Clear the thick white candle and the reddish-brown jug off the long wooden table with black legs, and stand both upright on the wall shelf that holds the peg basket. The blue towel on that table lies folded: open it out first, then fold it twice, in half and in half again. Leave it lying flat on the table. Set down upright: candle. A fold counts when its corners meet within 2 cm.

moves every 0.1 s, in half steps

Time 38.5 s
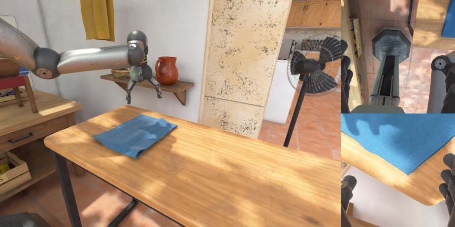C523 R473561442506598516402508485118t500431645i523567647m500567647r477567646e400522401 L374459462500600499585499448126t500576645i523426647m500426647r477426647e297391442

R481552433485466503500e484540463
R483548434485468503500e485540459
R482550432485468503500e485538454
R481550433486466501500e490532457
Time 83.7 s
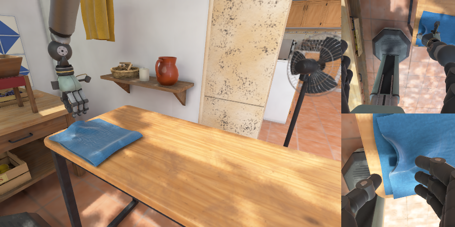C523 R402573423507600496585492449046t500468645i523531647m500531647r477531647e441462379 L375455461500600499585499448126t500576645i523426647m500426647r477426647e297387442

R496524511480500470500
R495526509479500469500e439514617
R496526507480500467500e425504621
R497524505481500468500e417506611
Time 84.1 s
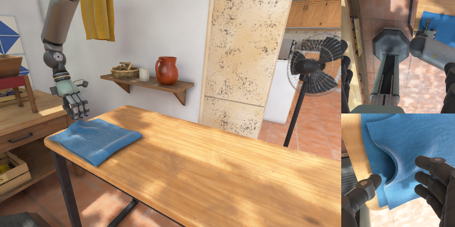C523 R403579425529594481580465452046t500468645i523531647m500531647r477531647e428464403 L374455462500600499585499448126t500576645i523426647m500426647r477426647e298387442

R501524503486500473500e424512588
R505524499490500481500e449518552
R513524494494500490500e476520521
R516522488e497516501
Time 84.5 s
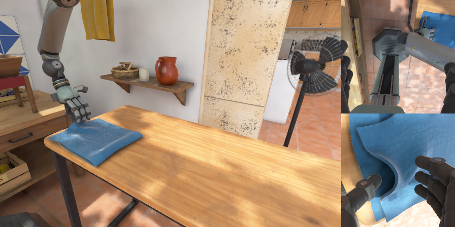C523 R405584425540588475575453454046t500468645i523531647m500531647r477531647e417467416 L374455462500600499585499448126t500576645i523426647m500426647r477426647e298387441

R510512490
R503504495
hold
hold
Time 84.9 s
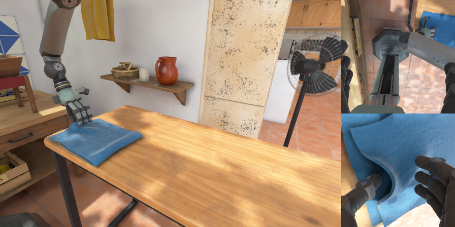C523 R406585424540588475576453454046t500468645i523531647m500531647r477531647e417468415 L374455462500600499585499448126t500576645i523426647m500426647r477426647e298387441

hold
hold
Rt500503500i500496500m500496500r500497500
Rt500505500i500495500m500495500r500495500
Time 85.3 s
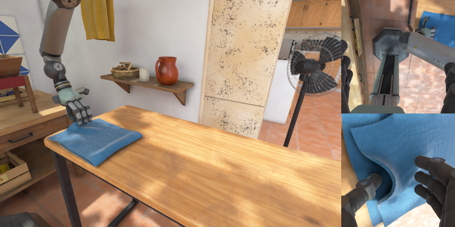C523 R406585424540588475576453454045t500468645i523531647m500530647r477530647e417468415 L374455462500600499585499448126t500576645i523426647m500426647r477426647e298387441

Ri500495500m500495500
Rt500505500i500495500m500495500r500495500
Rt500505500i500495500m500495500r500495500
Ri500495500m500495500r500495500
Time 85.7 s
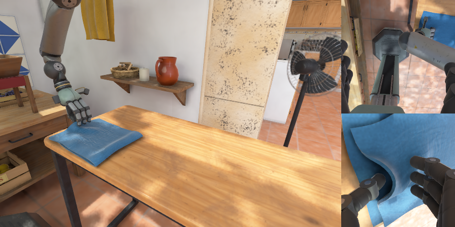C523 R406585424540588475576453454032t500474645i523524647m500524647r477524647e418468415 L374455462500600499585499448126t500576645i523426647m500426647r477426647e298387441

Rt500504500i500495500m500495500r500495500
Rt500504500i500495500m500495500r500495500
Rt500504500i500495500m500495500r500495500
Rt500504500i500495500m500495500r500495500
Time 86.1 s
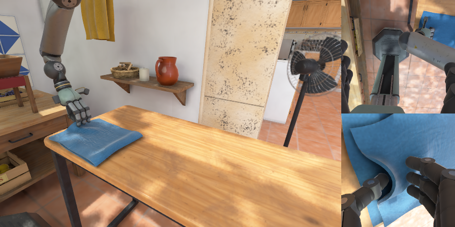C523 R406585424540588475576453454023t500478645i523518647m500518647r477518647e418468415 L374455462500600499585499448126t500576645i523426647m500426647r477426647e298387441

Rt500504500i500495500m500495500r500495500
Rt500504500i500495500m500495500r500495500
Rt500504500i500495500m500495500r500495500
Rt500504500i500495500m500495500r500495500
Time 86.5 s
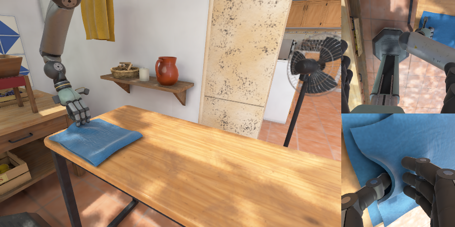C523 R406585424540588475576453454013t500482645i523513647m500513647r477513647e418468415 L374455462500600499585499448126t500576645i523426647m500426647r477426647e298387441

Rt500504500i500495500m500495500r500495500
Rt500504500i500495500m500495500r500495500
Rt500504500i500494500m500495500r500495500
Rt500504500i500494500m500495500r500495500
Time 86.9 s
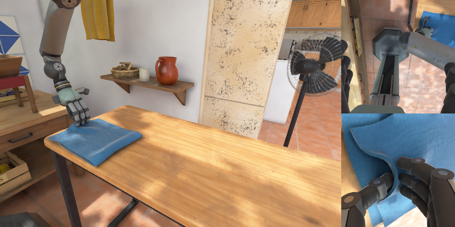C523 R406585424540588475576453454004t500486645i523507647m500508647r477508647e418468415 L374455462500600499585499448126t500576645i523426647m500426647r477426647e298387441

Rt500504500i500494500m500494500r500494500
Rt500505500i500494500m500494500r500494500
Rm500493499r500494499
Rt500505498i500497499m500495498r500497499
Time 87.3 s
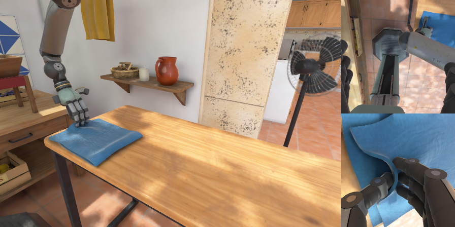C523 R406585424540588475576453454003t500486646i523502647m500506648r477503647e418468415 L374455462500600499585499448126t500576645i523426647m500426647r477426647e298387441

Rt500515493i500493496m500490495r500493496
Rt500523489i500489495m500485493r500489495
Rt500525487i500489494m500483492r500488494
Rr500491496
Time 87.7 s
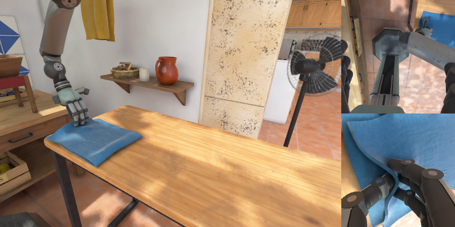C523 R406585424540588475576453454002t500488646i523495644m500507648r477496644e417468415 L374455462500600499585499448126t500576645i523426647m500426647r477426647e298387441

hold
Ri500495497
hold
hold
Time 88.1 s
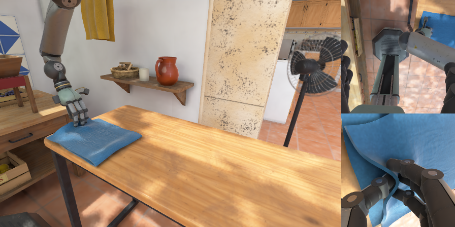C523 R406585424540588475576453454002t500488645i523494643m500507648r477495643e417468415 L374455462500600499585499448126t500576645i523426647m500426647r477426647e298387441

R498498511
R499500522
R498500527
R498500524
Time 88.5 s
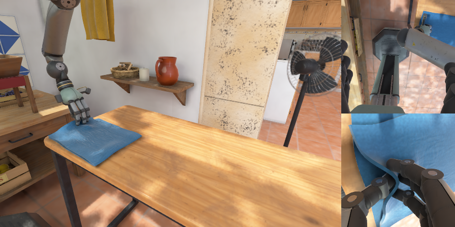C523 R406586427540588475576453454002t500488645i523494643m500507648r477495643e416468416 L374455462500600499585499448126t500576645i523426647m500426647r477426647e298387441

R498500524
R499500522
R500498516
hold
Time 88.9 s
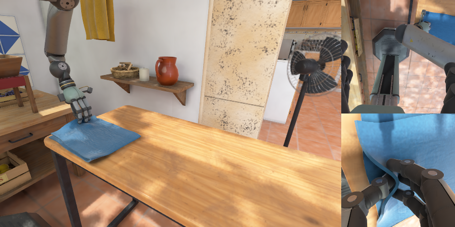C523 R406586432540588475576453454002t500488645i523494643m500507648r477494643e414468418 L374455462500600499585499448126t500576645i523426647m500426647r477426647e298387441

hold
hold
hold
R515476486507500511500
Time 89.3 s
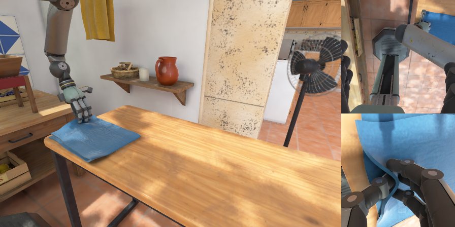C523 R406586432539589476576454454002t500488645i523494643m500507648r477494643e414468418 L374455462500600499585499448126t500576645i523426647m500426647r477426647e298387441

R534452473515500522500
R543440465520500530500r500496498
R543442462518500529500e595462361
R545440462511500520500e571472370
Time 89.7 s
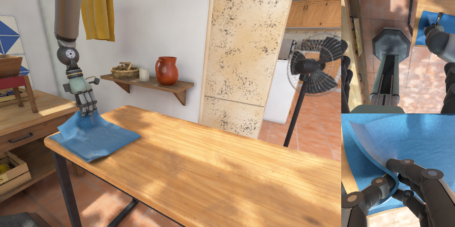C523 R416574425520597488583476450002t500488645i523494643m500507648r477494643e434457395 L375455461500600499585499448126t500576645i523426647m500426647r477426647e297387442

R545438462506500510500 Le504504500
R546438460
R551440460
R555452453
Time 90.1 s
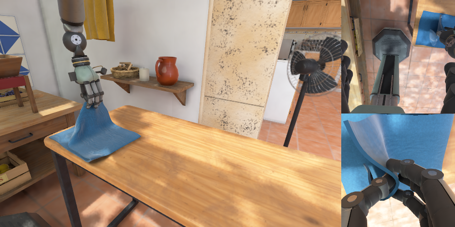C523 R427561417518598489584479450002t500488645i523494643m500507648r477494643e442449375 L374455462500600499585499448126t500576645i523426647m500426647r477426647e297387442

R558458452
R557466450
R550472457
R508498491
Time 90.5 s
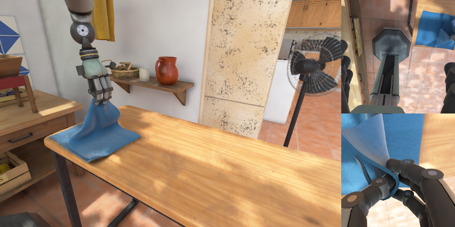C523 R438555408518598489584479449002t500488645i523494643m500507648r477494643e444447357 L375455461500600499585499448126t500576645i523426647m500426647r477426647e298387442

R462528526
R441544542
R441546542
R448548534
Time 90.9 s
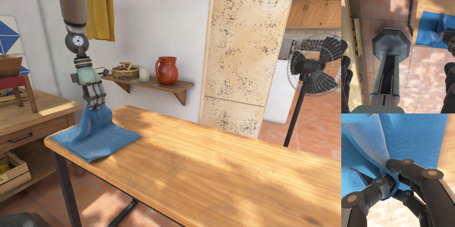C523 R428563416518598489584479450002t500488645i523494643m500507648r477494643e443451371 L374455462500600499585499448126t500576645i523426647m500426647r477426647e297387442

R454548527
R457550526
R461546524
R475528515
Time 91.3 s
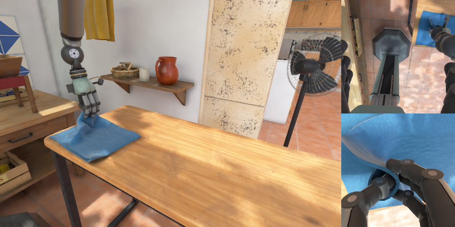C523 R419575421518598489584479450002t500488645i523494643m500507648r477494643e439458383 L375455461500600499585499448126t500576645i523426647m500426647r477426647e298387442

hold
hold
hold
hold
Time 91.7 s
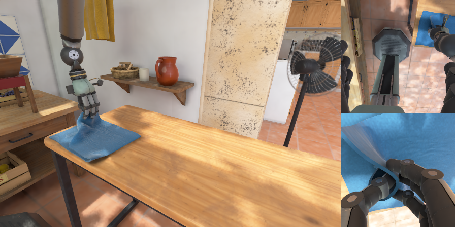C523 R418575422518598489584479450002t500488645i523494643m500507648r477494643e439459384 L374455462500600499585499448126t500576645i523426647m500426647r477426647e297387442

hold
hold
hold
hold
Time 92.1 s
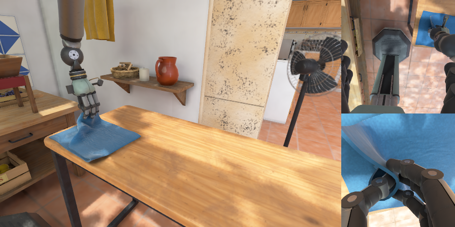C523 R418575422518598489584479450002t500488645i523494643m500507648r477494643e439459384 L374455462500600499585499448126t500576645i523426647m500426647r477426647e297387442

hold
hold
R525470480500502500500e510478471
R554440462501504498500e520456433
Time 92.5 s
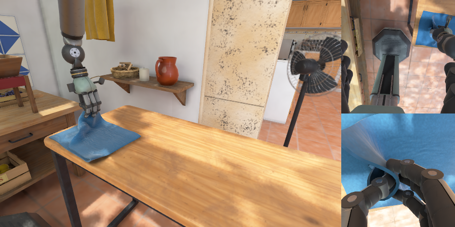C523 R423571420518598489583479449002t500488645i523494643m500507648r477494643e440457382 L374455462500600499585499448126t500576645i523426647m500426647r477426647e297387442

R568430454503506499500
R570436451500506500500
R573444450500506500500
R575454451500506500500
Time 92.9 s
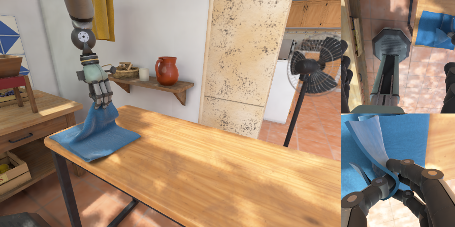C523 R439559409517598489581480445002t500488645i523494643m500507648r477494643e444449361 L374455461500600499585499448126t500576645i523426647m500426647r477426647e297387442

R581466448501506498500
R585476445501506498500
R587488442499506497500
R584500442498506499500
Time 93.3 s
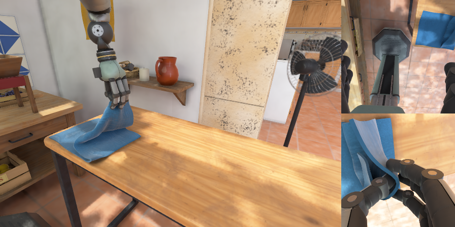C523 R458555398518598489578479441002t500488645i523494643m500507648r477494643e444450343 L374455462500600499585499448126t500576645i523426647m500426647r477426647e297387442

R582510441501506498500
R581518443501506498500
R580526445501506498500e496530470
R582532446501506498500e498530480
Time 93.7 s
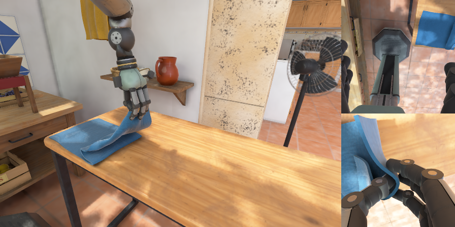C523 R477560386517598489576480438002t500488645i523494643m500507648r477494643e443455333 L374455462500600499585499448126t500576645i523426647m500426647r477426647e297387442

R579540447501506498500e501526491
R578544448501504498500e502520504
R576548449501504498500e504522516
R571548453502504497500
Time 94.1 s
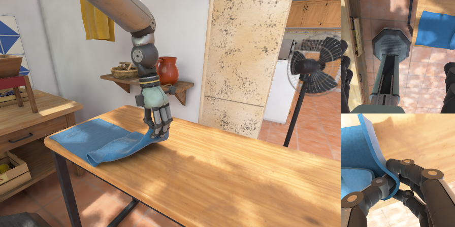C523 R494571376517598489573480435002t500488645i523494643m500507648r477494643e443460333 L374455462500600499585499448126t500576645i523426647m500426647r477426647e297388442

R564544458502504497500
R554540462
R550538466
R550538466499502497500
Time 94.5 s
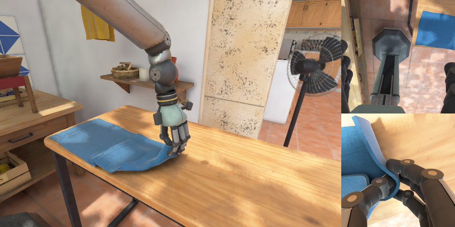C523 R507580368517598489572480434002t500488645i523494643m500507648r477494643e444465339 L374455462500600499585499448126t500576645i523426647m500426647r477426647e297388441

R550538469
R548536470501502498500i500496498m500483492r500497498
R527520481t500515492i500503501m500490495r500505501
R507504492t500500497i500518503m500504498r500514502
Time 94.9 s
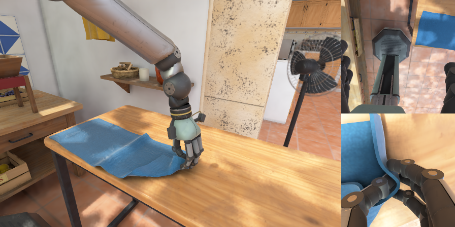C523 R515587363517598489571480433002t500488645i523495643m500508648r477494643e444472348 L375455462500600499585499448126t500576645i523426647m500426647r477426647e297388441

Rt500488500i500524503m500514499r500527504
Rt500486500i500521501m500513498r500525502
Rt500486501i500517501m500514499r500519502
Rt500493501m500507500
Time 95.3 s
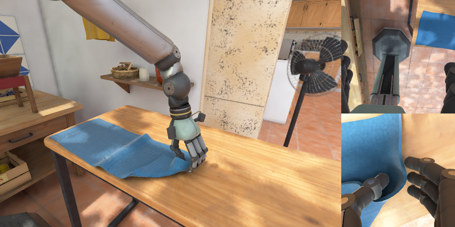C523 R515587363518598489571479433027t500477645i523519646m500522646r477521646e444472348 L374455462500600499585499448126t500576645i523426647m500426647r477426647e297388441

Rt500497500m500503500r500503500
R499498497r500501500
R508500491
R522504483
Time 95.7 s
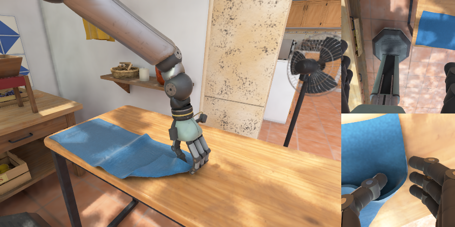C523 R517588362518598489571479433030t500475645i523523646m500523646r477523646e444473349 L374455462500600499585499448126t500576645i523426647m500426647r477426647e297388441

R533504475
R537494475t500498500i500502500m500502500r500502500
R527466481t500495500i500505500m500505500r500506500
R513440489t500491500i500509500m500509500r500509500
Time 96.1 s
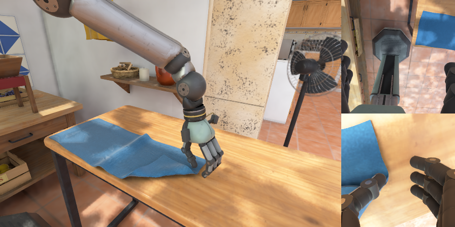C523 R525584357518598489571479433035t500473645i523526647m500526646r477526646e443478355 L375455462500600499585499448126t500576645i523426647m500426647r477426647e297388441

R504420493t500489500i500511500m500511500r500511500
R498420496t500488500i500512500m500512500r500512500
R495446497
Rt500494500
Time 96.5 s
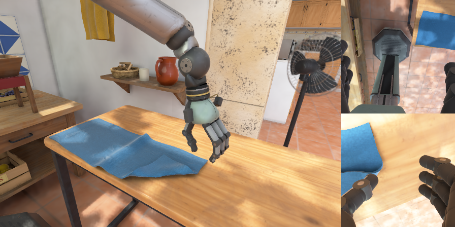C523 R525571357518598489571479433058t500462645i523538647m500538646r477538647e445465349 L374454462500600499585499448126t500576645i523426647m500426647r477426647e297388441

Rr500502500
hold
hold
hold
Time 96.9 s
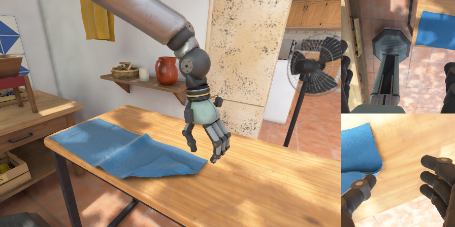C523 R526572357518598489571479433061t500460645i523539646m500539646r477539647e445465350 L375455462500600499585499448126t500576645i523426647m500426647r477426647e297388441

R494494499
R492494498
hold
R494496499
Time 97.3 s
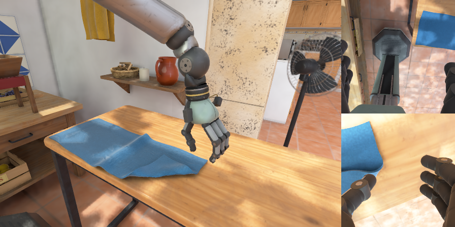C523 R525572357518598489571479433061t500460645i523539646m500539646r477539647e445465349 L374455462500600499585499448126t500576645i523426647m500426647r477426647e297388441

R496496500
hold
R496500500 L496502500
R496510500e500516512 L496512500e506512501
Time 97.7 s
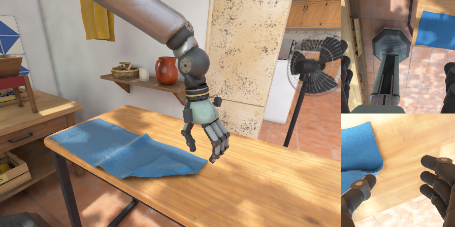C523 R525572357518598489571479433061t500460645i523539646m500539646r477539647e445465349 L374455462500600499585499448126t500576645i523426647m500426647r477426647e297388442

R496522500e499530509 L496526500e506526501
R497526498e500536507 L497530498e506534497
R497516498e500526507 L497520498e507526495
hold
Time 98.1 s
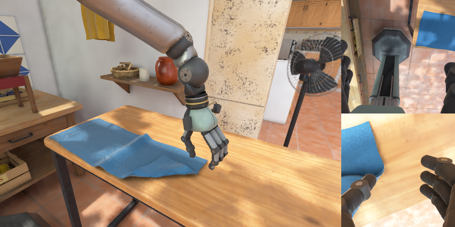C523 R525577357518598489571479433061t500460645i523539646m500539646r477539647e445470349 L375460462500600499585499448126t500576645i523426647m500426647r477426647e297393442

hold
hold
hold
hold
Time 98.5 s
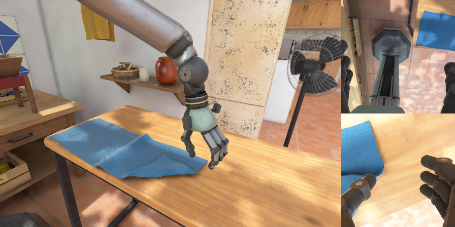C523 R525577357518598489571479433061t500460645i523539646m500539646r477539647e445470349 L374460462500600499585499448126t500576645i523426647m500426647r477426647e297393442

R496498500507540495500t500504500i500497500m500497500r500497500e498524503
R495498497515580490500t500507500i500493500m500493500r500493500
R494498494518596489500t500510500i500490500m500490500r500490500
R494496499519596488500t500512500i500488500m500488500r500488500
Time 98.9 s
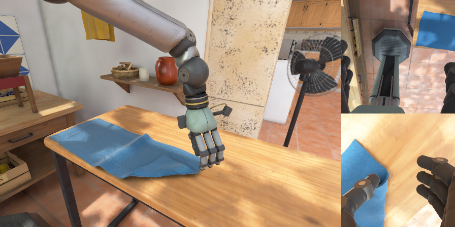C523 R525577357518598489523485404048t500466645i523532647m500532646r477532647e445473349 L374460462500600499585499448126t500576645i523426647m500426647r477426647e297393442

R495496501519596488500t500512500i500488500m500488500r500488500
R496496500518596489500t500512500i500488500m500488500r500488500
R496498500518594489500t500512500i500488500m500488500r500488500
R494498499517596487500t500506498i500497499m500498499r500497499
